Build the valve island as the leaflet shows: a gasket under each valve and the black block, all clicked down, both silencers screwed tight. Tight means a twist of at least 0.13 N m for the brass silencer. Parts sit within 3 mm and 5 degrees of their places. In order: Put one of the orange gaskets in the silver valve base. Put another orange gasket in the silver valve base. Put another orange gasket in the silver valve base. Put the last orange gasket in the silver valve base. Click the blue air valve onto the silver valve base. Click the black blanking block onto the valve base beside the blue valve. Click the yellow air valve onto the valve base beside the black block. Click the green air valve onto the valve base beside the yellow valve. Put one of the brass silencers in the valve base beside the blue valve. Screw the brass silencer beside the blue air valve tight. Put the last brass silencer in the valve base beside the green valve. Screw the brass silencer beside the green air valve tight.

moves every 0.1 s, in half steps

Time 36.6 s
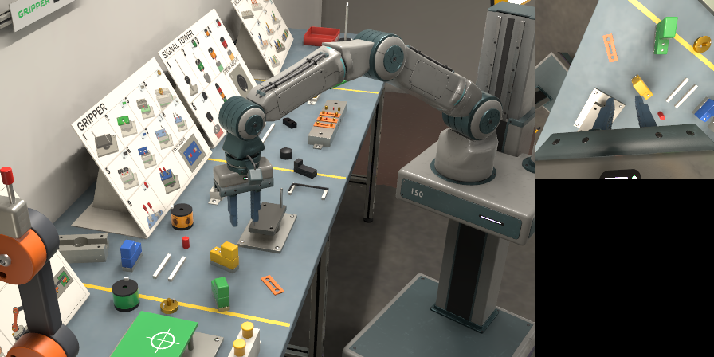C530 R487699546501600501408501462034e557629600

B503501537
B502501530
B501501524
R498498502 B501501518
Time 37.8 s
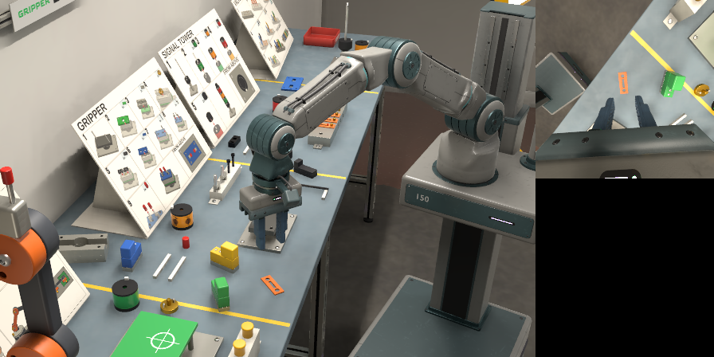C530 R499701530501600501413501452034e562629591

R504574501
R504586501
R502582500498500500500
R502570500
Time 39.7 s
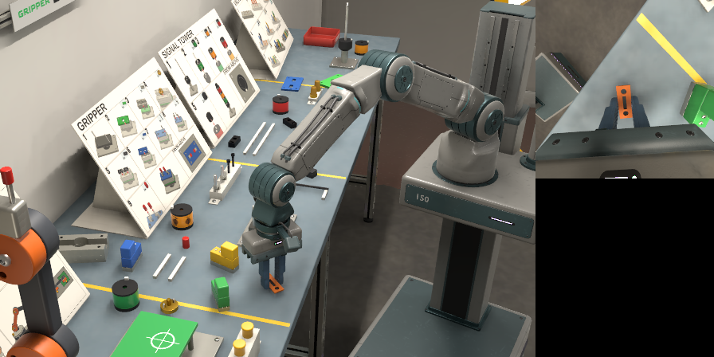C530 R500723530501600500412501452021e559635589

R502410498500510502500
R503392504500518500500
R505392526500532500500
R510410553500542500500
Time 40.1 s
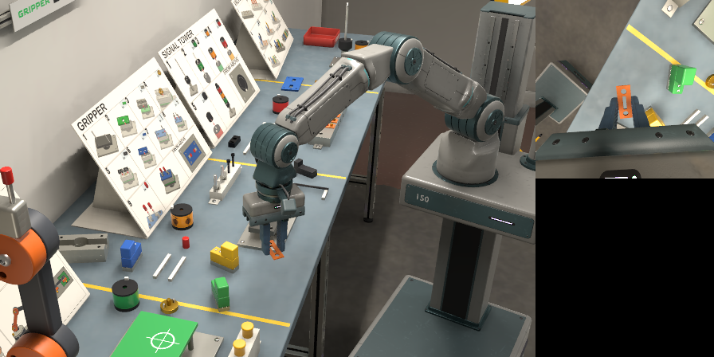C530 R500703534500600500406500467021e563626592

R520442584500544500500
R526474605500542498500
R528496615500538498500
R526502617502536500500
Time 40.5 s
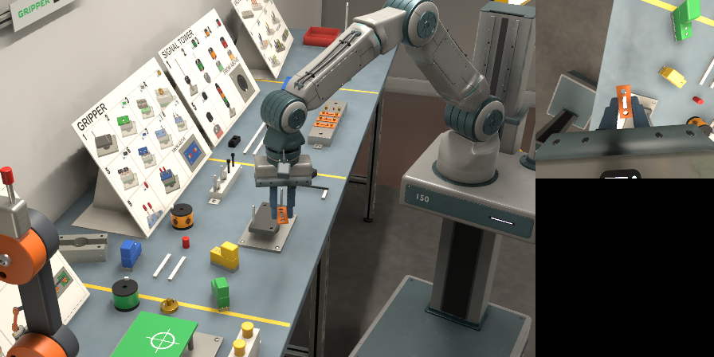C530 R505698555500600499400500495021e571611604

R528504617502536500500
R528504617500536498500
R527504619500536498500
R524504618502536500500
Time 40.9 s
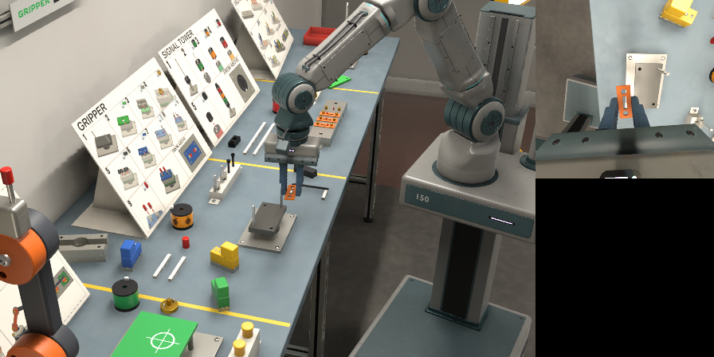C530 R510699576500600499402500518021e580600615

R525504613502536500500
R525504613500536500500
R526506615500536500500
R527506619500536500500
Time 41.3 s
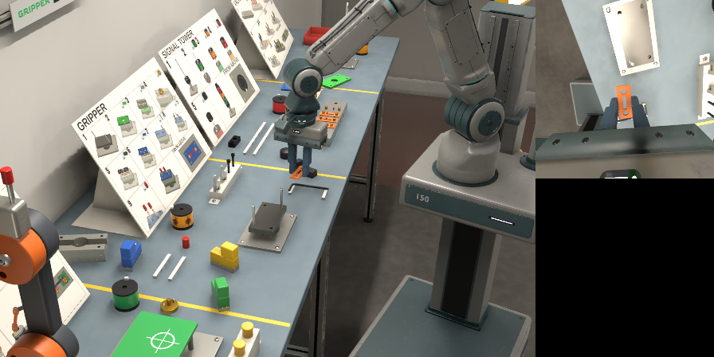C530 R517700603500600499411500545021e587594624

R527506619502538498500
R526504617502538498500
R526502615500536500500
R526500615500536500500
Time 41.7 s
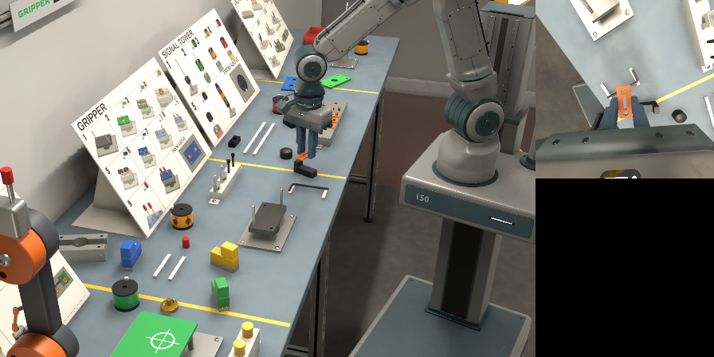C530 R522701627500600499426501567021e593591632

R528502617500536500500
R528504617502536500500
R528504615502536500500
R529504613500536500500
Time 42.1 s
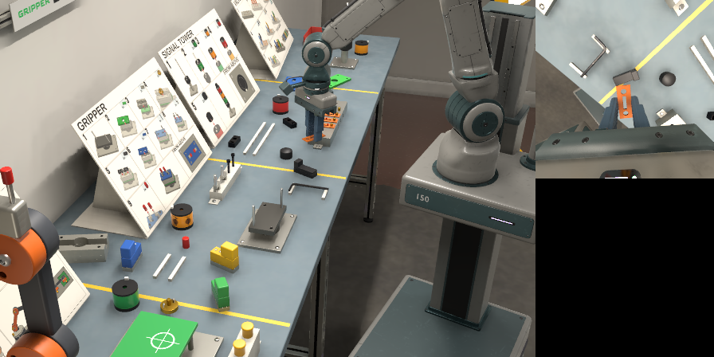C530 R528701651500600499446501584021e597589638

R527506613500536500500
R525504613500536500500
R524504616502536500500
R525506620502536500500
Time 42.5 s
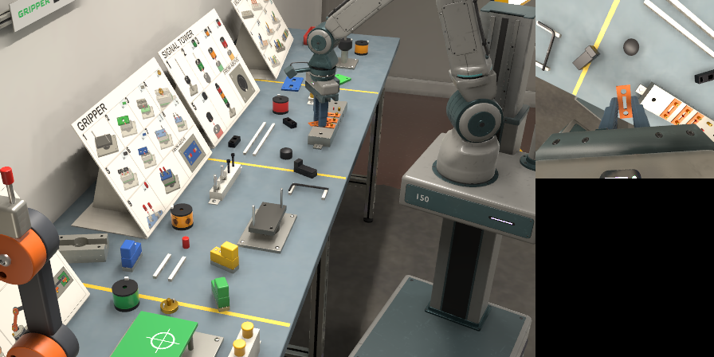C530 R534702675500600499469501595021e597589643

R527504619500536500500
R526502615500536500500
R528502615502536500500
R530506614502536500500
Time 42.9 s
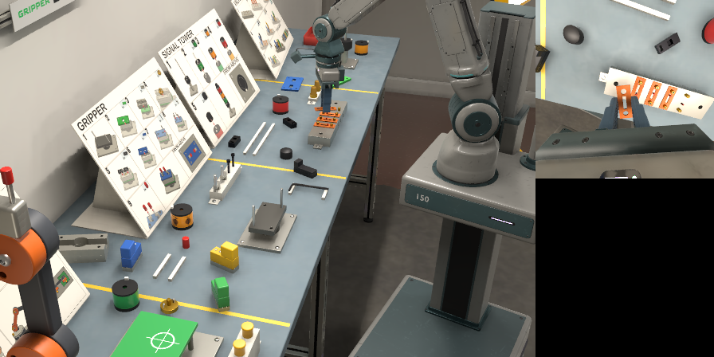C530 R539703699500600499494501600021e592591649

R528506617500536500500
R526506615500536500500
R523512610500538500500
R521522600500536500500
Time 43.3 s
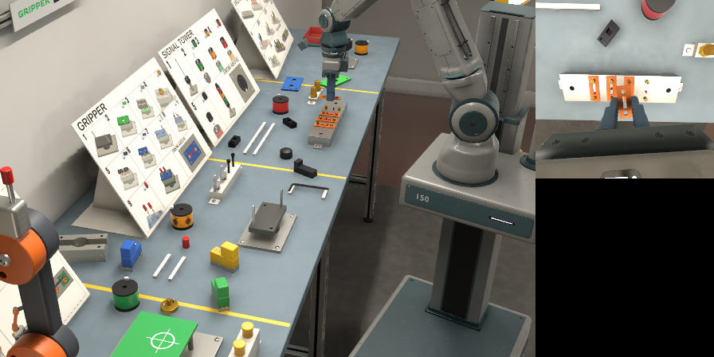C530 R545705721499600499521501598021e585596658

R516534572502524500500
R508542543
R503536518
R501526506
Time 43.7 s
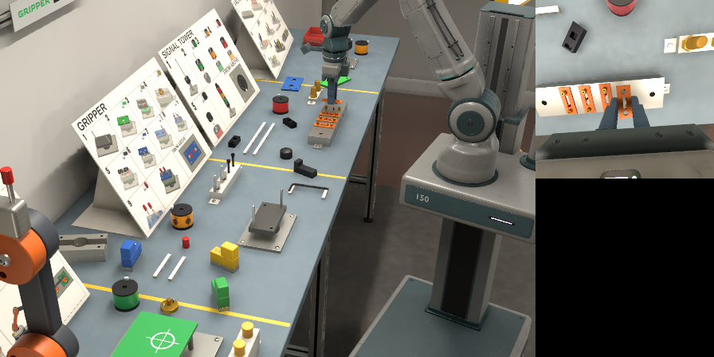C530 R547713730500600499528501596021e578601665

R502516502
R502510500
R500506500
hold
